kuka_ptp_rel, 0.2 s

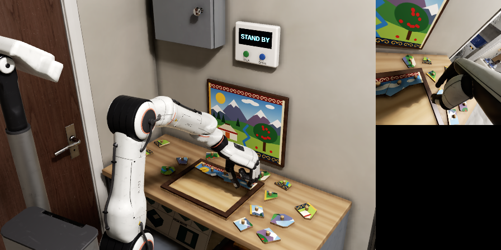R joints 1 8 116 -64 54 78, 598 -126 82, 2 -4 -100, 48 -88 4, 10, tips 21 44 177, 22 89 179, 9 61 105, -14 57 94, -30 55 84. Torso joints 435. Base. Camera -583 -567 952, 78 44 -45, 47 -88 -5

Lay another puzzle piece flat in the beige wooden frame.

PTP_REL {A1 6.53, A2 -4.12, A3 5.89, A4 1.99, A5 -11.12, A6 -4.47}
GRIP(9.8)
